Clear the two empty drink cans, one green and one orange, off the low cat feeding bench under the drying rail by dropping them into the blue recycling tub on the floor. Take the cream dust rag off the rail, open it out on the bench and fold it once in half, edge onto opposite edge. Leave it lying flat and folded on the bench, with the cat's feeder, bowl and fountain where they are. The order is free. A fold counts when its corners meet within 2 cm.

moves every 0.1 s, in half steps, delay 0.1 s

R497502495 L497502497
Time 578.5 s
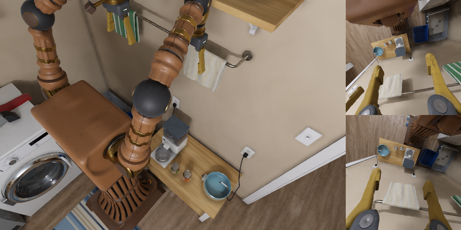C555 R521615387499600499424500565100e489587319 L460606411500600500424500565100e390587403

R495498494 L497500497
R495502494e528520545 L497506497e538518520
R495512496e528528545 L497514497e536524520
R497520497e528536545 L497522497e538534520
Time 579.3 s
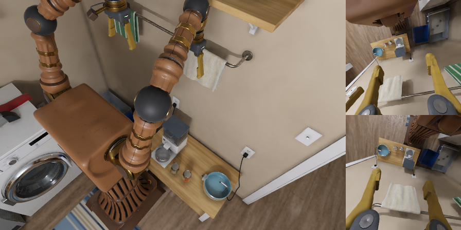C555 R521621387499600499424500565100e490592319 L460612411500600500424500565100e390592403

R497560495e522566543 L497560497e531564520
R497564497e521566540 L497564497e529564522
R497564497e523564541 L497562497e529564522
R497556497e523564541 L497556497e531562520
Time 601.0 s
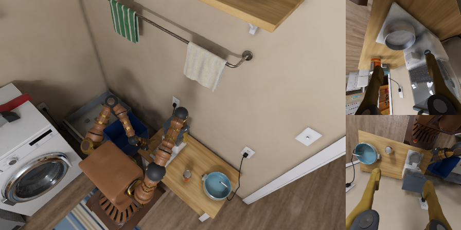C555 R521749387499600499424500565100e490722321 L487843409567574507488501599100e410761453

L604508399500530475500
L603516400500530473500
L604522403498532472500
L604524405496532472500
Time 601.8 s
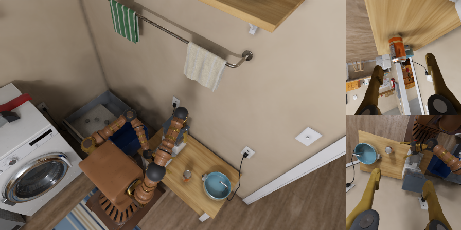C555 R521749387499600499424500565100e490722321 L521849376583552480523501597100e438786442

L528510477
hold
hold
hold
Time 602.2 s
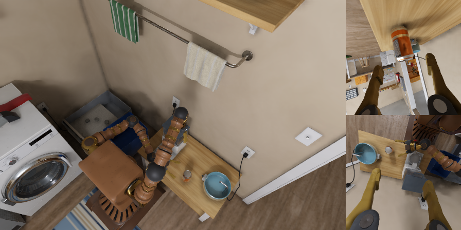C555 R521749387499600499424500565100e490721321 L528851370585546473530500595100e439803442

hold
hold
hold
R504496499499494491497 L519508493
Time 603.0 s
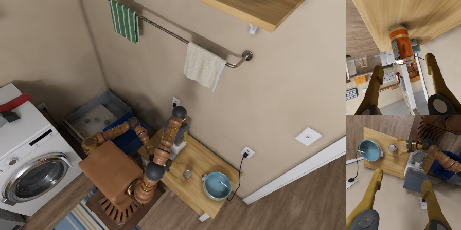C555 R523748388508600498420507560092e488721322 L533854369585546473530500595100e442806439

R532484510496472459495 L566534477e525556449
R534484511496472459500 L559532479
R534484513496472461496e507506519 L552528483501500498463e516546455
R531482514496472459500e521508513 L533518488e512530468
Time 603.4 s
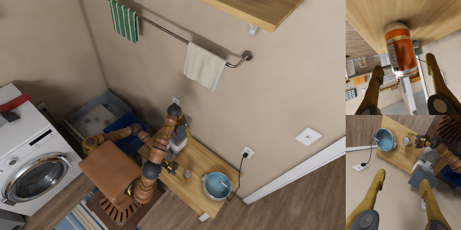C555 R529746390530595499416527546082e485720323 L544860365585545473530500595100e447813431

R530476512496470459495e531508501 L514506494e504518487
R528476511497470457500e534508498 L491480501
R530476512496472459495e537508497 L472454508
R530478512498472460500e537508497 L458428512
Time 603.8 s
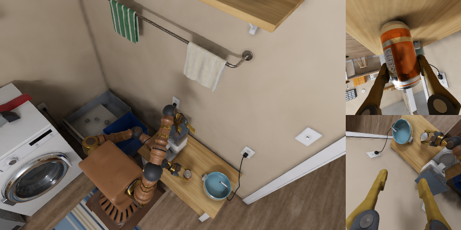C555 R535744393551586502418548531074e487721320 L548861364585545473530500595065e448816427

R530478512498472460495e537510497 L447414515499498502500
R529478513498472460500e539510496 L439410520
R527476513497472457494e539512496 L430414528501496504500
R527474515499472458500e539512496 L420426540501492509500
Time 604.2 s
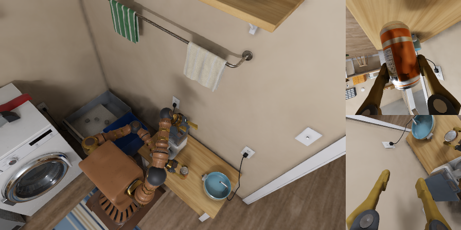C555 R541741396568572510427566517064e491721315 L541848367585545474529500596064e445807435

R529476515499472458495e539514496 L410440553501486515500
R529474515501474458500e539514496 L399458567502480520500
R527472515501474458494e539514496 L392474577503476524500
R526470517501476456500e543516497 L387486584504474527500
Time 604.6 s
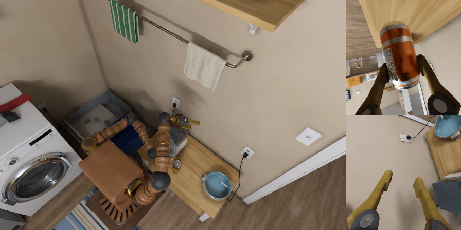C555 R546737399581554522443582505053e496723311 L526838375584551480523501597064e437795445

R524470516501476456493e555522499 L388492588504474528500
R524470518503476457500e566530502 L390496589502472528500
R524474522505476458500e577538508 L391498591502472526500
R524470522510478457500e580542511 L391502593501472523500
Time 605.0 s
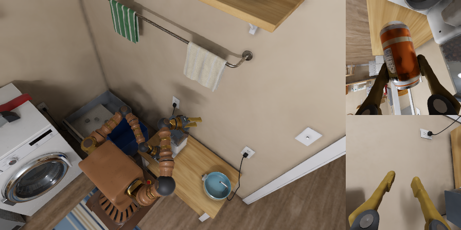C555 R550732401588535532463593500040e503726306 L510836388579561491510502600064e425786454

R522464522512480456500e582546513 L392502596499472523500
R521460521514482456500e575546515 L394504596497470522500
R519458521516482457500e558540516 L398506598498470520500
R517454520520484458500e543530516 L399508600498470520500
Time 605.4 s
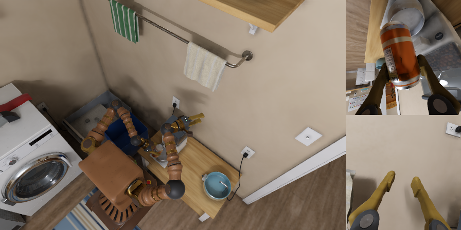C555 R555726406589508546490599502040e514732304 L491836406570572504491503600064e409780462

R515452519522486459500e535524522 L399508600496470518500
R512450521527488460500 L400508603495470517500
R508448519529488461500 L402510603495470515500
R504446520533490462500 L402510603493470515500e365522508
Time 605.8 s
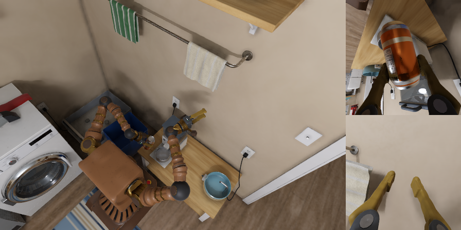C555 R558719410583481552513598514040e520736304 L474837423561578513475503597064e388779467

R503446518534490465500 L403510599493470515500e374530500
R500454519531492470500e486488550 L415510590494472513500
R498462518527492475500e420440554 L428508576496476511500
R498466514522494478500e351406572 L437508566497480510500
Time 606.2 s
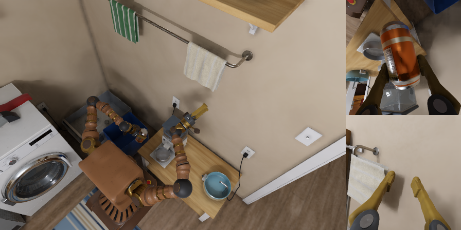C555 R559710413574456551531589533040e522738308 L459839440552583520459504591064e366782467

R501464509522496478500e307406611 L435510567497480510500
R506454500526496477500e307438644 L428514574497478510500
R503444499529496476500e354476651 L420522581496476511500
R496444499526496477500e419506630 L413532588496476511500
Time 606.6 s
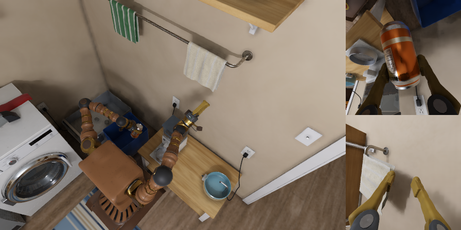C555 R560706417565440547540579545040e494722319 L448841452545586524448504585064e352786464

R495458503521496481500e470518600 L411544589496474511500
R495478503514498490500 L411558587497476510500
L413570582497476510500
L418582575498478508500
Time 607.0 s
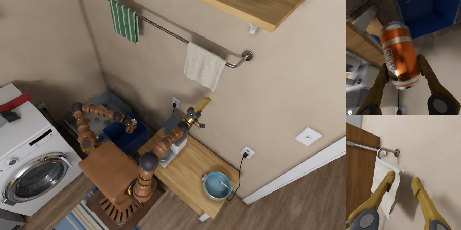C555 R560698417556428540547568556040e481722334 L434847467536589527436502577064e338792458

L424592568498480506500
R499498496 L429602559499484504500
L436608551499486504500
L442614544499488502500
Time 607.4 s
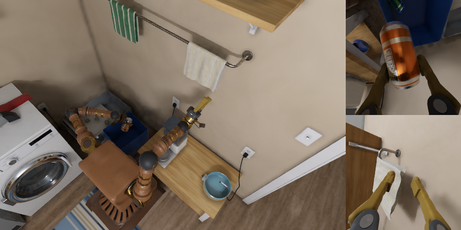C555 R559698417556427539548567557040e481722334 L421863479529591529428501569064e329798453

L448618538502490501500
L449622534502490501500
L450622532502492501500
L452624533500492500500
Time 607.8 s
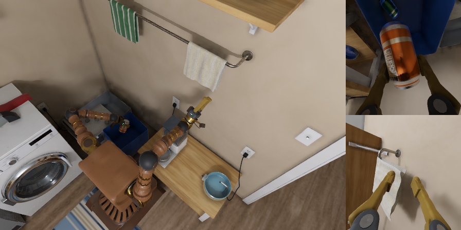C555 R559698417556427539548567557040e481722334 L412883486526591531423501564064e328801452

L454622532500492500500
L455620530500492500500e554532534
L457612528501492498500e552542529
L465596525501494498500e550540526
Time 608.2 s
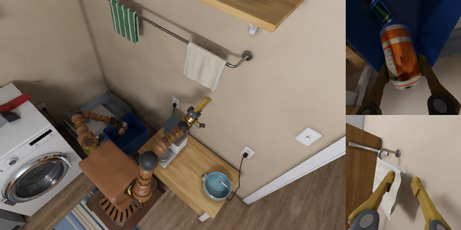C555 R560698417556427539548567557040e481722334 L404904492524592532420500560064e333805456

L474572517
L487540508
L495516503500498500500
hold
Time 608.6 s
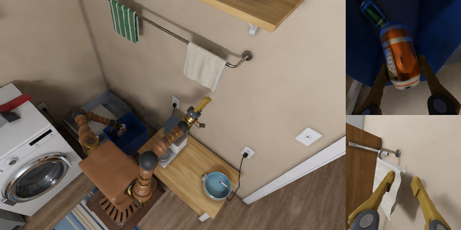C555 R560698417556427539548567557040e481722334 L398918496524591532419501558064e338810458

hold
hold
hold
hold
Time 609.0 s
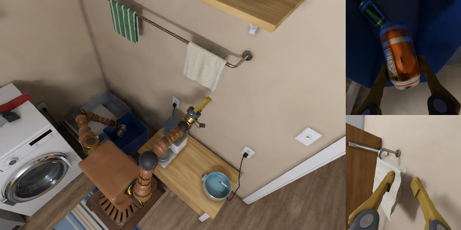C555 R559698417556427539548567557040e481722334 L398918496524592533418501558064e338810458

R497498497
R495498494 L501498496
hold
hold
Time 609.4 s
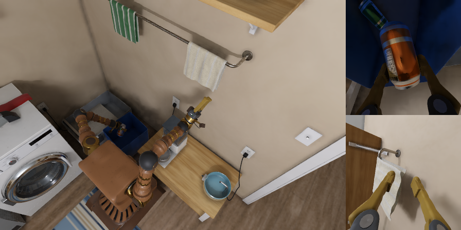C555 R559698417556427539548567557040e481722334 L399918496524592533418501558064e338810458

hold
L499498497500500500521
hold
hold
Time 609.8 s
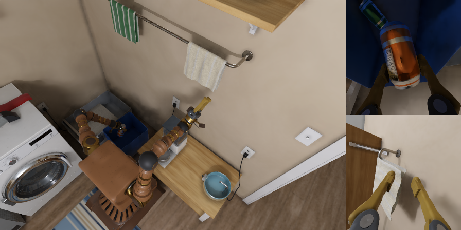C555 R559698417556427539548567557040e480722334 L399918496524591533418501558068e338810458

L499500497
L501498498
L518488495500502494500
L544472493500506485500
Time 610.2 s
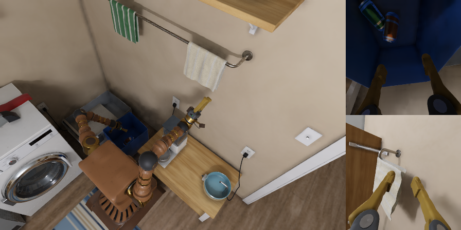C555 R559698417556427539548567557040e480722334 L399918496524592533418501558085e338810458

R499498497 L576452491498510472500
L600436488498512466497
L616426486496514459500
L625420483497514457496
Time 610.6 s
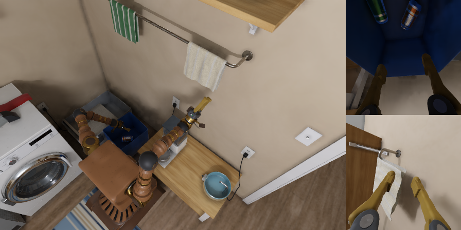C555 R559698417556427539548567557040e480722334 L409912495536588531422511561085e338809458

L625418483496516455500
L626414481496516455500
L619408481497516455500
L612402479497516457500
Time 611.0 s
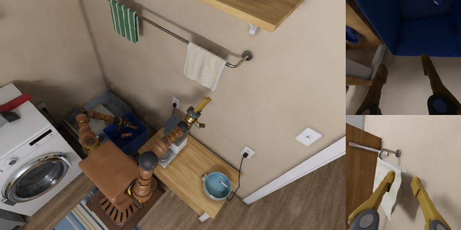C555 R559698417556427539548567557040e480722334 L430898493560577525433531567081e340808460

L605396474497516457500
L599388473497516457496
L595384471499514458500
L593382471499514458496
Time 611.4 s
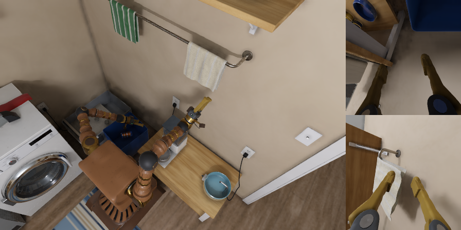C555 R559698417556427539548567557040e480722334 L449881490578560517449547572080e343806461

L589380472499516458500
L585378470499516458500
L577372470499514458500
L570368465499514458497e538506514
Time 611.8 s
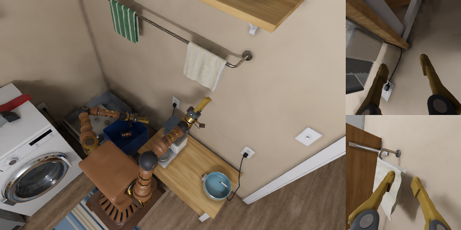C555 R559698417556427539548567557040e480722334 L462863486590542510465556575076e346805463

L563366466499514458500e534508513
L557364466499514458500
L553364466498512460500
L551360466501512458497
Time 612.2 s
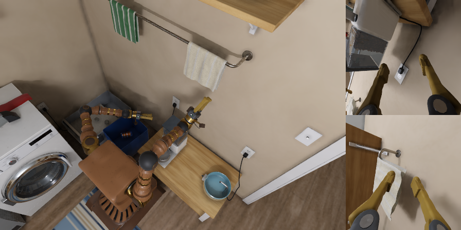C555 R559698417556427539548567557040e480722334 L475839481599517501488563576073e349806464

L547358465501510458500
L541356465501510458500e546510515
L535356463499510458500e550514514
L530356464499510458497e550512514
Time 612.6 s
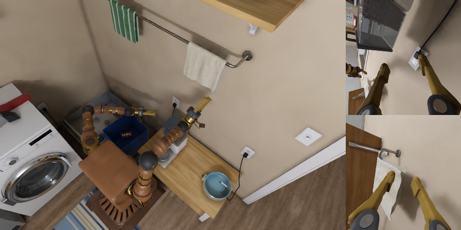C555 R559698417556427539548567557040e480722334 L484815475600493495508564577070e353806465

L526354464499508458500e555512513
L524354466498508460500e561512513
L519352466498506460500e563516512
L517352466496504459495
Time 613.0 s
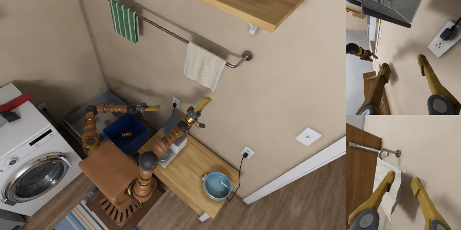C555 R559698417556427539548567557040e480722334 L489791470595470489527560575067e360808467

L515354465496504461500
L515354465496502461500e584516508
L515354465495500463500e593518504
L516354463493500464495e604508502
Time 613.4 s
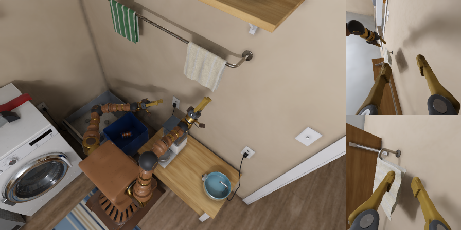C555 R559698417556427539548567557040e480722334 L491769465587452488541555573062e370810469

L519352466490498465500e602482501
L524354466489496467496e601462499
L531356468488492471500e605448493
L539362468485490474496
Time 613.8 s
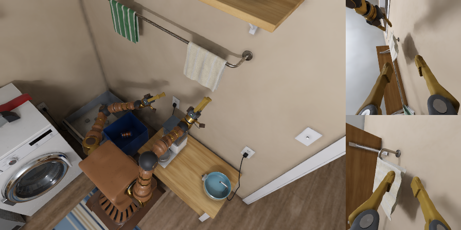C555 R559698417556427539548567557040e480722334 L495742460573433490552547571054e385809469

L553368466481488481500
L564374464477488486496
L577386457475488494500
L589398453473490500496
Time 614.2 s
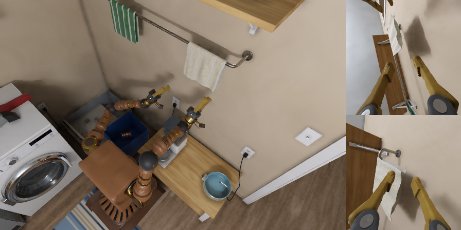C555 R559698417556427539548567557040e480722334 L504720456564424501555547569046e401795466

L595416446473492506500
L595430440472496510500
L583448443475498511500e586440427
L566464452480500510500e571460436
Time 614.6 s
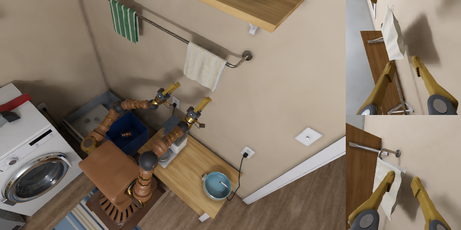C555 R559698417556427539548567557040e480722334 L520704448565426516551558563042e418778457

L540480467487500508500
hold
hold
hold
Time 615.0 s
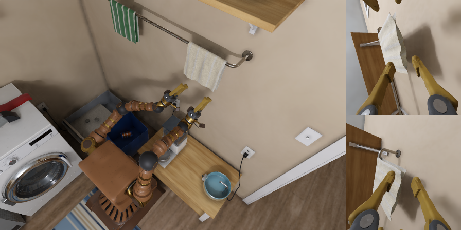C555 R559698417556427539548567557040e480722334 L529700441569431522548566557042e426771448

hold
hold
hold
L494498498
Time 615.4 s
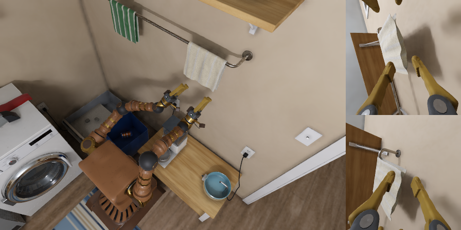C555 R559698417556427539548567557040e480722334 L529700441569431523548567557042e426771448

hold
L494496498
hold
hold
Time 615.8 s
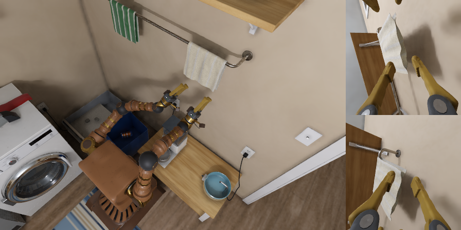C555 R559698417556427539548567557040e480722334 L528700442569431523548567557042e426771449

hold
R502488501 L500488500
R506478502501500498500 L503476503
R509470505 L506466506
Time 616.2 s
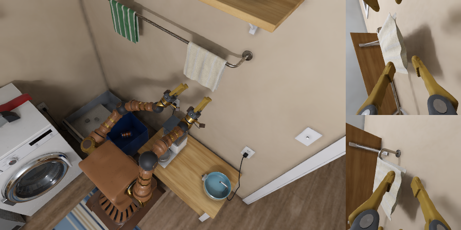C555 R559698417556427539548567557040e480722334 L529699442569431523548567557042e426771448

R509468505 L506464506498500499500
R509466505 L505464506
R508466502 L503466505
R504468499 L501466504
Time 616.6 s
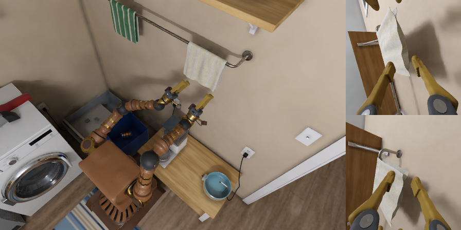C555 R561693418556426539548567557040e482723335 L530694443569431523548567557042e427767445

R500470500 L499470502
R499472497 L497470497
R499472497 L495470496
R497472497 L495472496
